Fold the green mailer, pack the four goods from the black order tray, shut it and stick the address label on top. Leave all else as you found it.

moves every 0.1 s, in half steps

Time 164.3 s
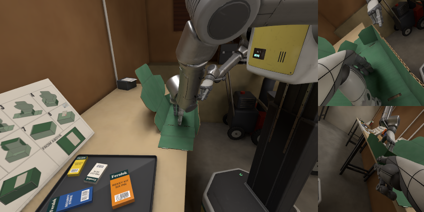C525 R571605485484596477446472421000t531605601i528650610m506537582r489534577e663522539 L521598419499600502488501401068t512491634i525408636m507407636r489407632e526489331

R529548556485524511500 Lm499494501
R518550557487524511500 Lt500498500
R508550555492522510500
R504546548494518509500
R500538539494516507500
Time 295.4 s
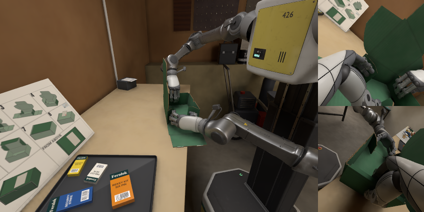C525 R521592467500600504505504400003t517538633i522557634m507558634r489558630e567514551 L524590419493517598600500507063t512492633i525414635m506411636r489411632e626590324

Rt504535483 L501500488
Rt504535483 L501498478
Rt504535483 L503498470
Rt504535483 L503500468m500500499
Rt504535483 L503500468
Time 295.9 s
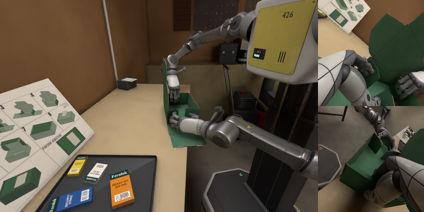C525 R521592467500600504505504400003t517538633i522557634m507558634r489558630e567514551 L524590414493517598600500507061t512489633i525414635m506410636r489411632e626588318

Rt504535483 L503500468
Rt504535483 L503500468
Rt504535483 L502498474
R500500500500500500500t504535483 L501500504
Rt504535483
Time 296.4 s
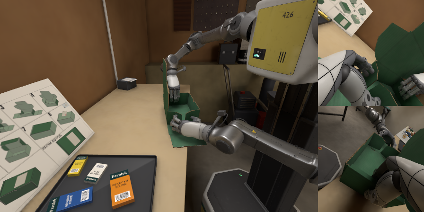C525 R521592467500600504505504400003t517538633i523557635m507558635r489559630e567514551 L525590408493517598600500507061t512489633i525414635m506411635r489411632e627586312

Rt504535483m499491495
Rt504535483 L502498498
Rt504535483
Rt504535483
Rt504535483 L502498490
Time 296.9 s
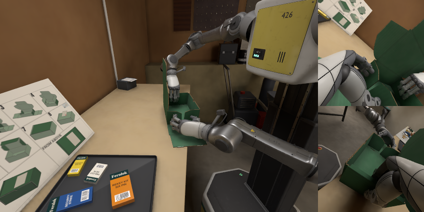C525 R520592467500600504505504400003t517538633i523557635m507558634r489559630e568514551 L525590409493517598600500507061t512489633i525414635m506411635r489411632e627586313

Rt504535483 L504498482
Rt504535483 L503498484
Rt504535483
Rt504535483
Rt504535483 L502500498
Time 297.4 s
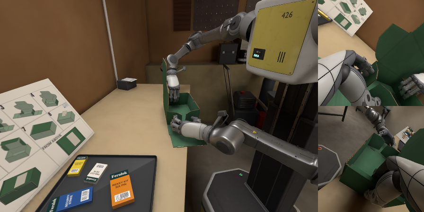C525 R520592467500600504505504400003t517538633i523557635m507558634r489559630e568514551 L525590406493517598600500507061t512489633i525414635m506411635r489411632e627585310

Rt504535483
Rt504535483
Rt504535483
Rt504535483 L502500498
Rt504535483
Rt504535483
Rt504535483
Rt504535483
Rt504535483 L503500497t500500501i499495500m500497500r500497500
Rt504535483 L504500493t499504501i499491500m500494500r500493500
Rt504535483 L504498493t499507501i500489501m500491501r500490500
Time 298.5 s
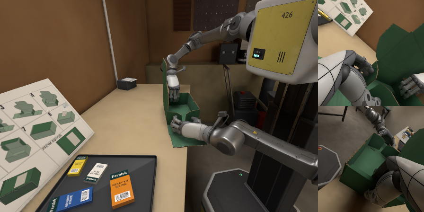C525 R520592467500600504505504400003t517538633i523557635m507558634r489559630e568514551 L525590406493517598600500507064t512490633i525411635m506409635r489409632e627585310

Rt504535483 L501498494t498509500i500489500m500490500r500490500
Rt504535483 L500500498t498510500i500490500m500489500r500490500
Rt504535483 L502500502t498511500i500491500m500489500r500490499
Rt504535483 L503498505t498510499i500490499m500489500r500490499
Rt504535483 L503498507t499510497i500490497m500490498r500489498
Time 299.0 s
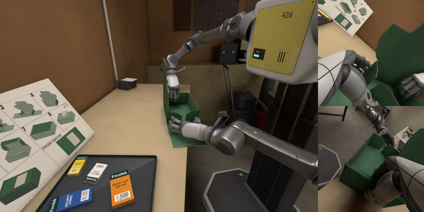C525 R520592467500600504505504400003t517538633i523557635m507558634r489559630e568514551 L525590406493517598600500507100t509507634i525391635m507391636r489391631e627585310

Rt504535483 L500498508t499510496i500490496m500490496r500489496
Rt504535483 L500498510t499511494i500489494m500490494r500489495
Rt504535483 L500498510t499511495i500489494m500489494r500491494
Rt504535483 L502500511t499512495i500489492m500489492r500490492
Rt504535483 L502500511t499511494i500489492m500489492r500490492
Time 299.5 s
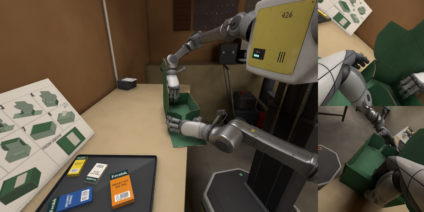C525 R520592467500600504505504400003t517538633i523557635m507558634r489559630e568514551 L525590409493517598600500507104t507524626i525374626m507373627r489374623e627586313

Rt504535483 L502498509t499511491i500489491m500489491r500489491
Rt504535483 L503498507t499513489i500489490m500489490r500489491
Rt504535483 L501498506t498518488i500491491m500491491r500490491
Rt504535483 L501500504t498521488
Rt504535483 Lt498523487
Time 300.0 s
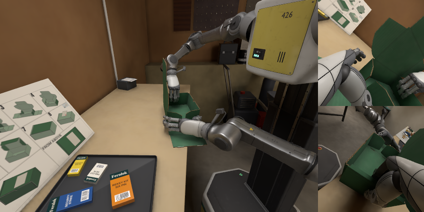C525 R520592467500600504505504400003t517538633i523557635m507558634r489559630e568514551 L525590411493517598600500507104t507525626i525358612m507358613r488357609e627587315

Rt504535483 L502498500t499515487
Rt504535483 Lt500503496
Rt504535483
Rt504535483
Rt504535483
Rt504535483 L502500502
Rt504535483 L501500504
